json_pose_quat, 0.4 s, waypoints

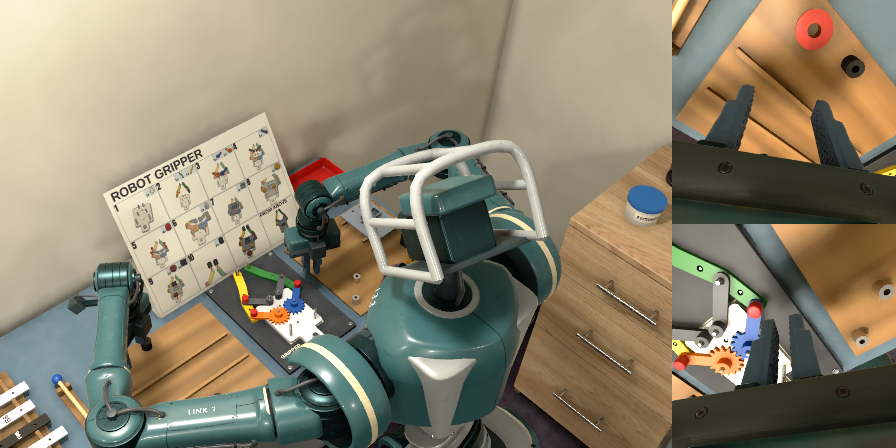R 437 -80 79, 0 0 -100, -38 -93 0, 12. L 479 337 108, 0 0 -100, 51 -86 0, 52. Base. Camera -429 694 1386, 51 -49 -71, -67 -74 3
{"right": {"position": [0.437, -0.080, 0.079], "rotation": [0.001, -0.981, 0.193, -0.001], "gripper": 0.012}, "left": {"position": [0.479, 0.337, 0.108], "rotation": [0.001, -0.965, -0.264, 0.002], "gripper": 0.052}, "base": [0.000, 0.000, 0.000]}

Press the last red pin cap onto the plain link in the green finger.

{"right": {"position": [0.372, -0.173, 0.085], "rotation": [-0.002, -0.981, 0.192, 0.000], "gripper": 0.023}}
